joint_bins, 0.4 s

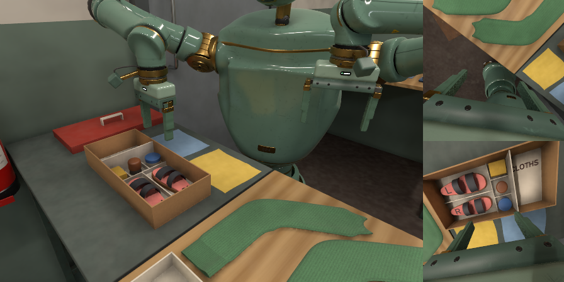R joints -29 128 53 126 137 -90 116, 442 -237 126, 2 0 -100, -44 -90 -1, 88. L joints 136 46 -91 133 -97 111 -129, 370 162 183, 0 0 -100, 0 -100 0, 110. Torso joints 180. Base. Camera 954 105 414, -82 -32 -47, -36 93 0

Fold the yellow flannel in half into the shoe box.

132 125 127 134 131 125 132 204 129 128 128 128 128 128 128 255 127 128 128 128
